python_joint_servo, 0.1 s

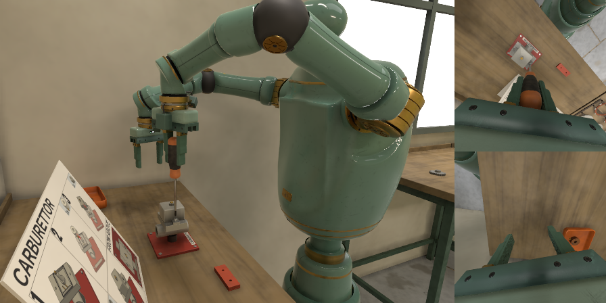R joints 106 41 -111 85 127 -92 128, 536 -260 158, 0 0 -100, 86 50 0, 70. L joints 125 12 -119 88 146 -85 127, 480 45 247, 0 0 -100, -63 78 0, 29. Torso joints 370. Base. Camera 554 780 444, -26 -94 -23, -96 26 3
right.servo_j([1.855, 0.714, -1.939, 1.485, 2.214, -1.600, 2.243])
right.gripper.move(0.070)
left.servo_j([2.185, 0.212, -2.074, 1.537, 2.546, -1.486, 2.212])
left.gripper.move(0.029)
torso.move(0.370)
base.move(0.000, 0.000, 0.000)

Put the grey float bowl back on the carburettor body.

left.servo_j([2.175, 0.212, -2.078, 1.542, 2.531, -1.473, 2.213])
left.gripper.move(0.000)
